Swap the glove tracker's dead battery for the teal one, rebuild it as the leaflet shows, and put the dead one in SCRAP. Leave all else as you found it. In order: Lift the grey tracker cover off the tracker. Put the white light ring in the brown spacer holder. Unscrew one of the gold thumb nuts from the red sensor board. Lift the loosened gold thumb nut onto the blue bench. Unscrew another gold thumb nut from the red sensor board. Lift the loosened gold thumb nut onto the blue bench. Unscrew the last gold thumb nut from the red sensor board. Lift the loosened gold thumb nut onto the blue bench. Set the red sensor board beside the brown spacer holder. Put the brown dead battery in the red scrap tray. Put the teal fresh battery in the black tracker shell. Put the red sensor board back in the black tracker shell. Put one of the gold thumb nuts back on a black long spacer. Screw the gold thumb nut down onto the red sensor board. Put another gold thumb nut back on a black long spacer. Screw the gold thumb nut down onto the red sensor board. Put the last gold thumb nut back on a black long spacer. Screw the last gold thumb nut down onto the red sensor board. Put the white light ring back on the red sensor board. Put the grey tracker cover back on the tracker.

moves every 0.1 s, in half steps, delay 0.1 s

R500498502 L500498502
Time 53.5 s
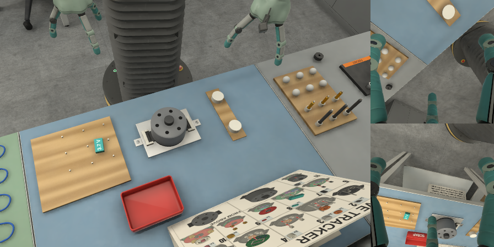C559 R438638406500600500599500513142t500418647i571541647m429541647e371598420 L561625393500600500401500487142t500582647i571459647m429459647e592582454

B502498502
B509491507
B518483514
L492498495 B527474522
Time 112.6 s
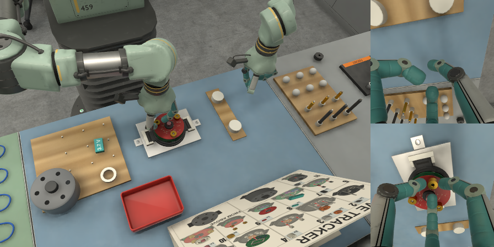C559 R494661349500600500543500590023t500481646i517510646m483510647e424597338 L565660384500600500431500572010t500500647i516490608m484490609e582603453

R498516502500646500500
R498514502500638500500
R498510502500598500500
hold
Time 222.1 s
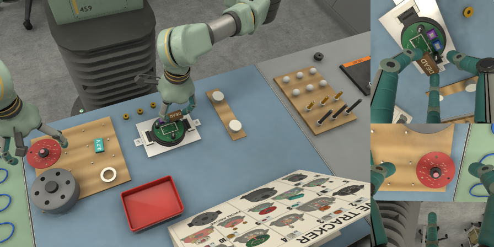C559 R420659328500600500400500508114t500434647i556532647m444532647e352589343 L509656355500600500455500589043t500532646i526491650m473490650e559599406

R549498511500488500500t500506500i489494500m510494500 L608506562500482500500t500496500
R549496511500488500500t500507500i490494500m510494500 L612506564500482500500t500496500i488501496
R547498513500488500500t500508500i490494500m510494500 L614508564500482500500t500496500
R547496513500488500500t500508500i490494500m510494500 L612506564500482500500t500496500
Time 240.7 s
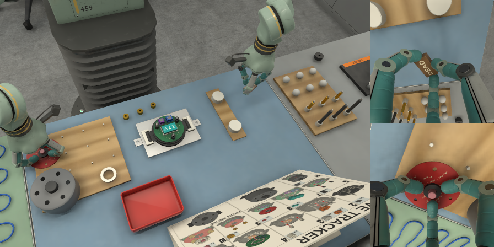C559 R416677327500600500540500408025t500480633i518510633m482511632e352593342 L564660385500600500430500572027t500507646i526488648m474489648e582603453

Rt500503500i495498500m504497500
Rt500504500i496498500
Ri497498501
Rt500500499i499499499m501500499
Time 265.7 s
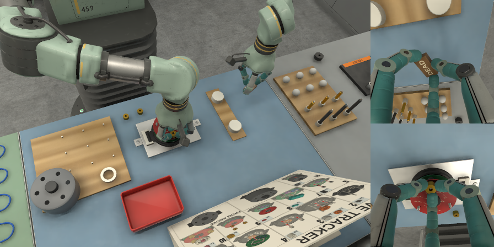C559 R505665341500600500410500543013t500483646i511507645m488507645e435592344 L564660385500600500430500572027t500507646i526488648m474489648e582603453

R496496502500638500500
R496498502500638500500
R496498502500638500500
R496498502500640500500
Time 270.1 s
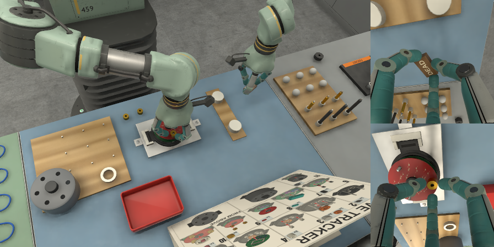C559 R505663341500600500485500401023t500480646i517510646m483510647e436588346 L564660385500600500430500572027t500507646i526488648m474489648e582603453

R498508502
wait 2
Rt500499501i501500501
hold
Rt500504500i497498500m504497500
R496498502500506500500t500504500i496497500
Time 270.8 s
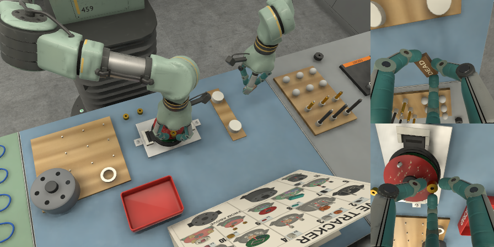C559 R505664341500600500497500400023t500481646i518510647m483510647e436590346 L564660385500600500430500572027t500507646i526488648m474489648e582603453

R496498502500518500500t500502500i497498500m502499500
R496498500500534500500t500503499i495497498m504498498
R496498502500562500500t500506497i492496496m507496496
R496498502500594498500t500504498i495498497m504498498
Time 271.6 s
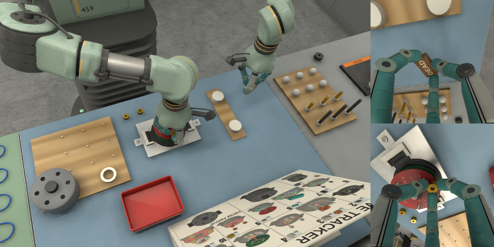C559 R505665341500600500423500436014t500484646i514508646m489506645e436591345 L564660385500600500430500572027t500507646i526488648m474489648e582603453

R498498500500638500500t500508496i491495495m506496497
R496498500500638500500t500509496i490495495m507496496
R496496500500638500500
R496496502498638500500m508496496
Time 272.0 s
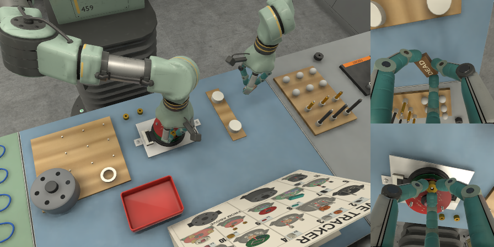C559 R506665341500600500401500513013t500485646i513508646m489506645e436593344 L564660385500600500430500572027t500507646i526488648m474489648e582603453

R496496502500638500500i492494496
R496498502500638500500
R496498500500638500500
R496498500500638500500
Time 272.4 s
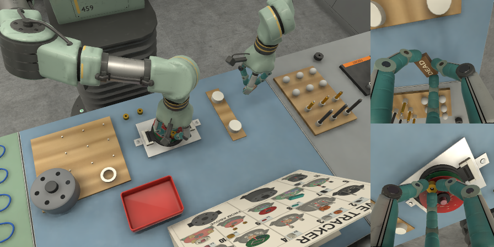C559 R506665341500600500443500582012t500485646i513507646m489506645e436594344 L564660385500600500430500572027t500507646i526488648m474489648e582603453

R496498500500638500500
R494498499500638500500
R494498501500638500500
R494498501500638500500
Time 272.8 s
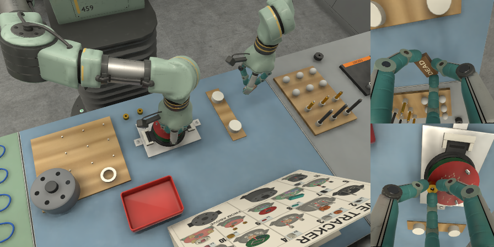C559 R506665341500600500522500598012t500485646i513508646m489506645e435596344 L564660385500600500430500572027t500507646i526488648m474489648e582603453

R494498501500638500500
R494496501500638500500
R496498502500638500500i492492494
R496498502500638500500
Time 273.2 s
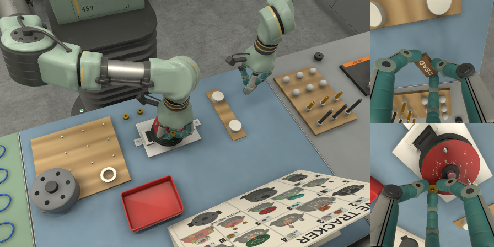C559 R506665341500600499587500549012t500486646i513508646m489507645e435598343 L564660385500600500430500572027t500507646i526488648m474489648e582603453

R496498502500614498500
R496496502500570498500
hold
hold
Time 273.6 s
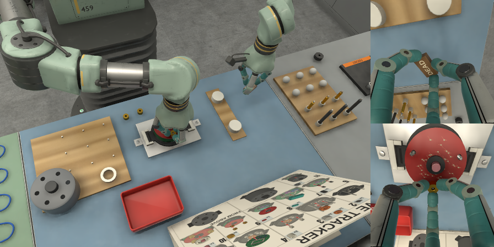C559 R506665340500600499600500493013t500486646i514508646m489507645e435600343 L564660385500600500430500572027t500507646i526488648m474489648e582603453

Rt500505498i493495497m504496498
Li480506493
hold
Rt500504498i495496497m503497498
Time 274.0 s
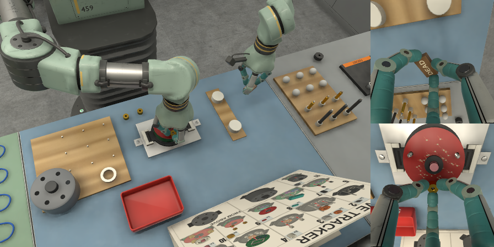C559 R506665340500600500599500490013t500486646i514508646m489507646e435600343 L564660385500600500430500572027t500507646i527489648m474488648e582603453

R496492502500498500500t500501499i498499499m501499499
R496488502500492500500t500499500i501500500m499500500 Li479504493
R496482504500474500500t500498500i502501500m498501500
R496480502500448500500t500497500i503501500m497502500
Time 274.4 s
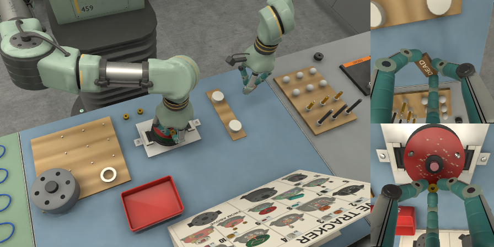C559 R506663340500600500600500495016t500484646i515509647m488508646e435599343 L564660385500600500430500572027t500507646i527489648m474488648e582603453

R496482502500414500500t500496500
R498486502500388500500i501501500m497502501
R498492502500372500500m497501501
R498496502500366500500
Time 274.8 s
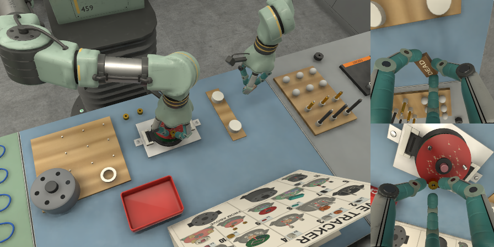C559 R505661341500600500585500552022t500481646i517510647m485510646e435595343 L564660385500600500430500572027t500507646i527489648m474488648e582603453

R498496502500364500500 Lm521505492
R498498502500362500500
R496496502500362500500
R496496502498362500500m499500500
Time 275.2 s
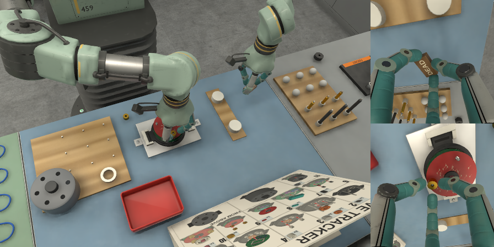C559 R506661341500600500519500598023t500481646i517510647m484510646e435593344 L564660385500600500430500572027t500507646i527489648m474488648e582603453

R496496502498362500500
R498498502500362500500
R498498502500364500500
R498498500500364500500
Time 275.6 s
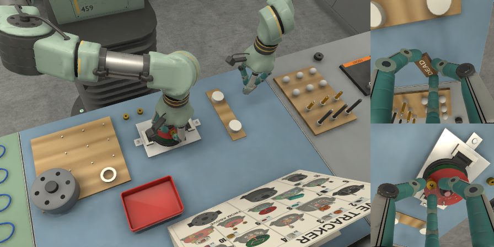C559 R506661341500600500441500580023t500480646i517510647m483510646e436591345 L564660385500600500430500572027t500507646i527489648m474488648e582603453

R496496502500364500500
R496496502500362500500 Li478503493
R496498502500362500500
R498498502500362500500 Lm521506492
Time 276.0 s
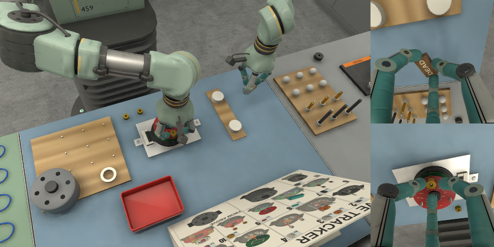C559 R505661341500600500401500511023t500480646i517510647m483510646e436589345 L564660385500600500430500572027t500507646i527488648m474488648e582603453

R498498502500364500500
R498498502500364500500 Lm521505492
R498498502500362500500
R498500502500362500500
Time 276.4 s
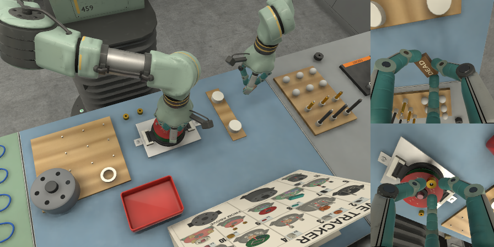C559 R505661341500600500425500434023t500480646i517510647m483510646e436588346 L564660385500600500430500572027t500507646i526488648m474489648e582603453

R498504502500362500500
R496510502500370500500
R496514502500408500500
R496516502 Li479505493m522504492
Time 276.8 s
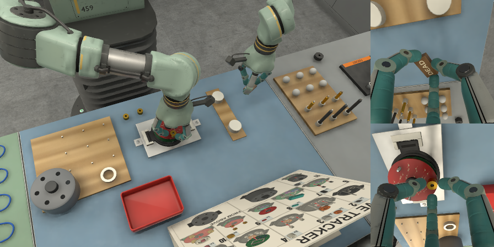C559 R505663341500600500491500400023t500480646i517510647m483510646e436588346 L564660385500600500430500572027t500507646i526488648m474489648e582603453

hold
hold
hold
R496498502500504498500t500503500i497498500m503498500
R496498502500510498500t500504500i496497500m504498500 Li479505492
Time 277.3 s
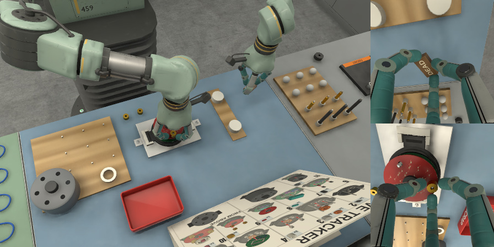C559 R505664341500600500497500400023t500481646i517510647m483510646e436589346 L564660385500600500430500572027t500507646i526488648m474489648e582603453

R496498500500526500500m504498500
R496498502500546500500t500501499i497498498m503499498
R496498502500580500500t500504498i493496496m506497497
R496498502500610500500t500502498i495498497m503498498e502514498
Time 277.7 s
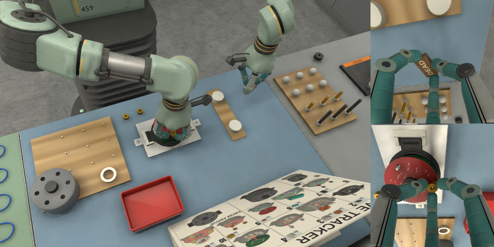C559 R505665341500600500483500401016t500484646i515508647m487508646e436590345 L564660385500600500430500572027t500507646i526488648m474489648e582603453

R496498502500628500500t500503499
R496498502500636500500t500503499i494499498m502498499
R498496502500638498500t500505498i493498497m503498498
R498498502500638500500t500506498i492497497m504497498
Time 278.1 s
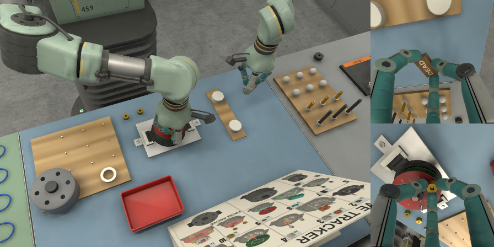C559 R505665341500600500424500436014t500484646i514507646m489507645e436591345 L564660385500600500430500572027t500507646i526488648m474489648e582603453

R498498502500638500500t500507497i492496496m505497497
R496498502500638500500i491496496m506496497
R496498502500638500500t500508497i491495496m507496497
R496498502500638500500
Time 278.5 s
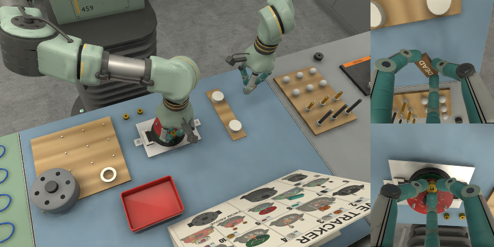C559 R506665341500600500403500523013t500484646i513507646m489506645e436593344 L564660385500600500430500572027t500507646i526488648m474489648e582603453

R496498500500638500500i492495496 Li480506493m522503492
R496498500500638500500e502522496
R496498500500638500500
R496498500500638500500 Lm521504492
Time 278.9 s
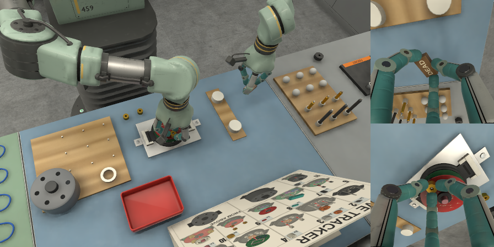C559 R506665341500600500443500582013t500484646i512507646m488506645e435594344 L564660385500600500430500572027t500507646i527489648m474488648e582603453

R496498500500638500500
R496498500500638500500m508496495 Lm521505492
R494498501500638500500 Li479504493
R494498501500638500500
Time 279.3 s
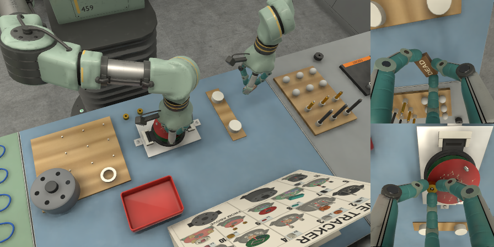C559 R506665341500600500532500595013t500485646i512508646m488506645e435597343 L564660385500600500430500572027t500507646i527489648m475488648e582603453

R494498501500638500500
R496498502500638500500
R496498502502638500500t500506497i493493496 Li479504492
R494498501502630500500
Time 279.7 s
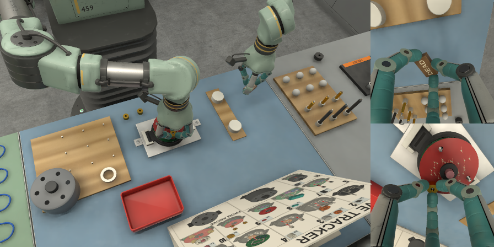C559 R506665340500600499592500540013t500486646i513508646m488507645e435600343 L564660385500600500430500572027t500507646i527489648m475488648e582603453

R496498502500592500500
R496498502500548500500
hold
hold
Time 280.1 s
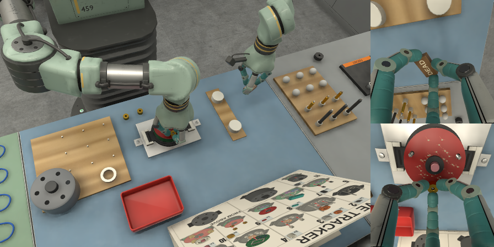C559 R506665340500600500600500490013t500486646i513508646m489507644e435601342 L564660385500600500430500572027t500507646i527489648m475488648e582603453

Li478503493
Rt500504498i493495496m505495497 Lm521506492
R496494504500498500500t500501499i498498499m502498499
R496488504500492500500t500499500i501500500m499500500 Lm521505492
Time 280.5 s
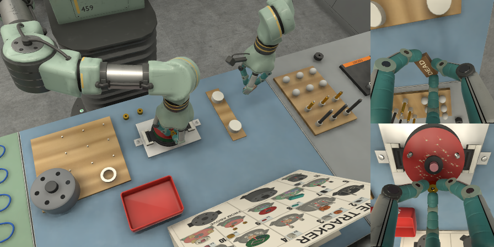C559 R506665340500600500599500490013t500486646i514508646m489507645e435601342 L564660385500600500430500572027t500507646i526488648m474489648e582603453

R496482504500472500500t500498500i502501500m498501500 Li479504492
R496478504500448500500t500498500i502501500m498501500
R496480502498414500500t500498500
R498486502500388500500t500498500i502501500m498501501
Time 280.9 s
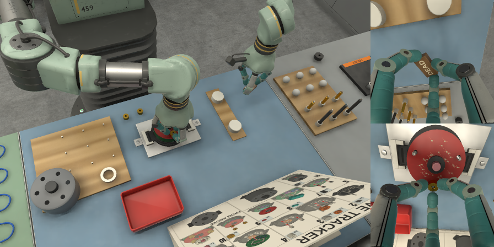C559 R505662341500600500600500509017t500483646i515509647m487508645e435598343 L564660385500600500430500572027t500507646i526488648m474489648e582603453

R498492502500370500500t500498501m497501501
R498496502500366500500t500498501
R498498502500364500500m497501501
R496498502500362500500t500499500
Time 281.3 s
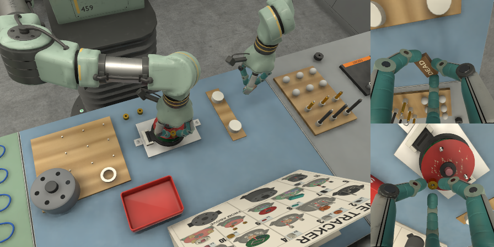C559 R505661341500600500573500569021t500481646i517510647m485509646e435596343 L564660385500600500430500572027t500507646i526488648m474489648e582603453

R498496502500362500500
R496498502500362500500
R498496502500364500500
R496498500500364500500 Lm522504492
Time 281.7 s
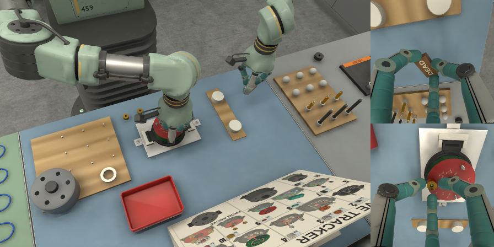C559 R505661341500600500498500600023t500480646i517510647m483510646e435593344 L564660385500600500430500572027t500507646i526488648m474489648e582603453

R498496500500364498500 Li479505493
R496498502500362498500
R496498502500362500500
R496498502500362500500
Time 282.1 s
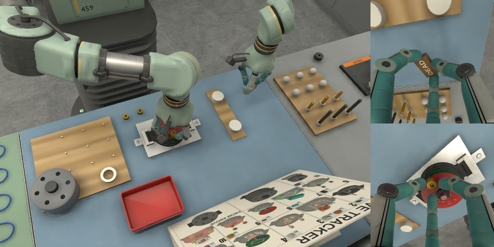C559 R505661341500600500419500559023t500480646i517510647m483510646e435591345 L564660385500600500430500572027t500507646i526488648m474489648e582603453

R498496502500362500500
R498496502500364500500
R498496502500364500500
R498498502500364500500
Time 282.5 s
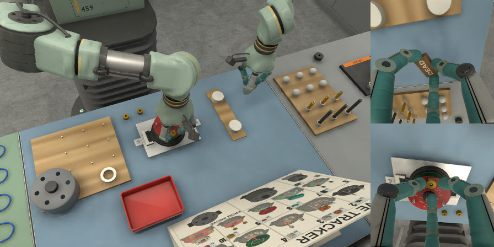C559 R505661341500600500402500480023t500480646i517510647m483510646e436589345 L564660385500600500430500572027t500507646i526488648m474489648e582603453

R498498502500362498500
R496500502500362498500
R496506502500362500500
R496512502500370500500
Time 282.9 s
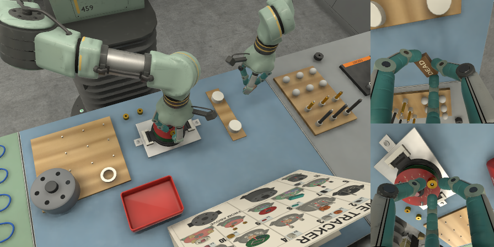C559 R505662341500600500449500414023t500480646i517510647m483510646e436589346 L564660385500600500430500572027t500507646i526488648m474489648e582603453

R498514502500408500500
R498514502
R498510502
hold
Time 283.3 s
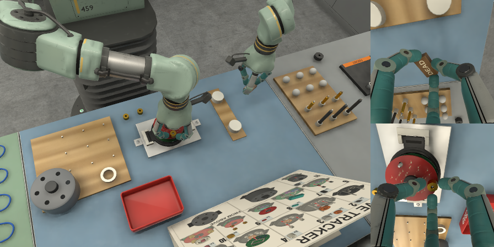C559 R505664341500600500496500400023t500480646i517510647m483510646e436589345 L564660385500600500430500572027t500507646i526488648m474489648e582603453

hold
hold
R496498502500504500500t500503500i496498500m503498500 Li479505492
R496498502500510500500m504498500
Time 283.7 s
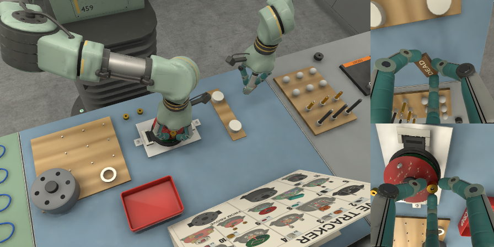C559 R506665341500600500496500400022t500482646i517510647m483510646e436590345 L564660385500600500430500572027t500507646i526488648m474489648e582603453

R496498502500526500500t500504500i496498500
R498498500498546500500t500501500i497498499m502499499
R498498500498580500500t500504498i493496496m505497497
R496498500500608500500t500502499i495498497m503498498
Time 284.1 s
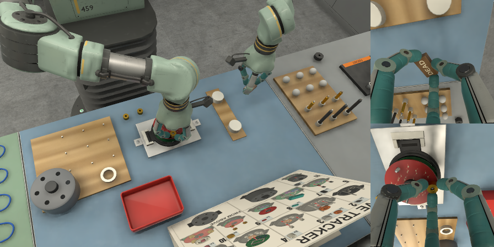C559 R506665341500600500471500404015t500484646i514507646m487508646e437590345 L564660385500600500430500572027t500507646i526488648m474489648e582603453

R496496502500628498500t500504499i495498498m503498499e500516496
R496496502500636498500t500504499i494498498m504498499
R496496502500638500500t500505498i493498497m505497498
R496496500500638500500t500506497i491497496m505496497
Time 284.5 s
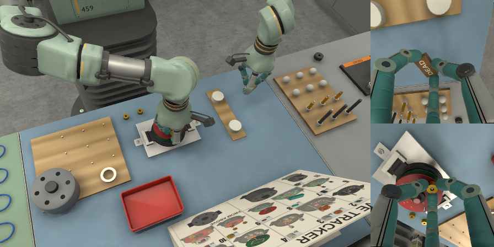C559 R505665341500600500412500453014t500484646i514507646m488507645e436592345 L564660385500600500430500572027t500507646i526488648m474489648e582603453

R496496500500638500500t500507497i490496496m506496497
R496496502500638500500t500508496i490496495m507495496
R496496502500638500500i491495495m508495496 Lm522503492
R496496502500638500500t500509496
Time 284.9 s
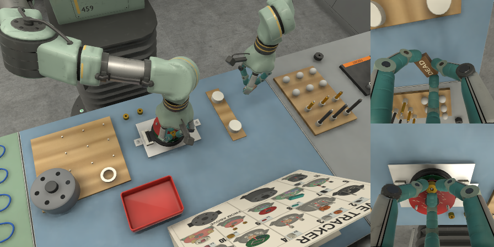C559 R506665341500600500403500523013t500485646i512507646m488506645e436593344 L564660385500600500430500572027t500507646i526488648m474489648e582603453

R496498502500638500500
R496496502500638500500
R496496502500638500500
R496496502500638500500e502522496
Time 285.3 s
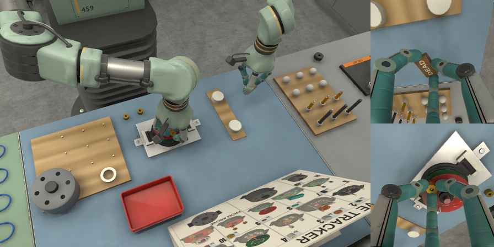C559 R506665341500600500461500592013t500485646i512507646m488506646e435595344 L564660385500600500430500572027t500507646i527488648m474488648e582603453

R496498502500638500500
R496498502500638500500
R496498502500638500500
R496498502500638500500
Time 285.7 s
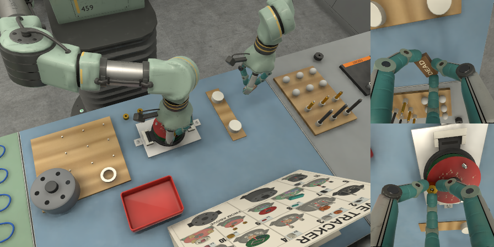C559 R506665341501600500542500591013t500486646i512508646m488507646e435598343 L564660385500600500430500572027t500507646i527488648m474488648e582603453

R496498502500638500500i492494496m509494495
R496498502500638500500
R496498502500638500500 Lm521504492
R496498502500630500500
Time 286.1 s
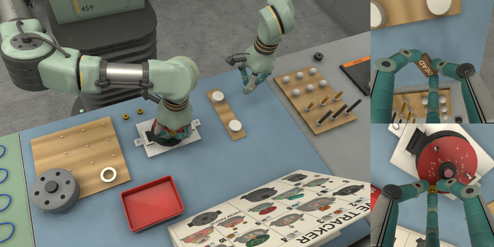C559 R506665341500600500595500530013t500486646i513508646m488507646e435601342 L564660385500600500430500572027t500507646i527488648m474489648e582603453

R496498502500592500500
R496496504500548500500
hold
hold
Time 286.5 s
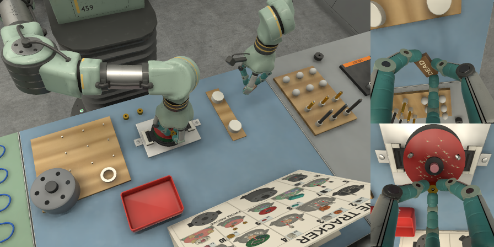C559 R506665341500600499599500489013t500486646i513508646m488508646e435602342 L564660385500600500430500572027t500507646i527488648m474489648e582603453

R496498502
Rt500505497i493495496m507495496
R496492502500496500500t500502499i498498499m502498499
R496488502500492500500t500499500i501500500m499500500
R496482502500472500500t500498500i502501500m498501500
R498480502500448500500t500497500i502501500m497502500
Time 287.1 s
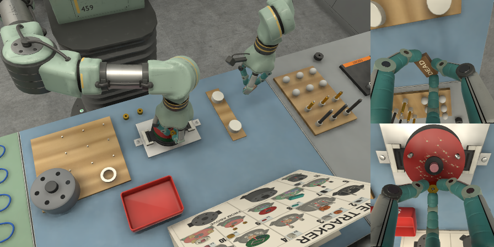C559 R505664341500600500600500492015t500485646i515509647m487508646e434601342 L564660385500600500430500572027t500507646i527488648m474489648e582603453

R498482502500414500500
R498486502500388500500t500497500i502501500m497501500
R498492502500370500500
R498494502500364500500t500498501m498500501
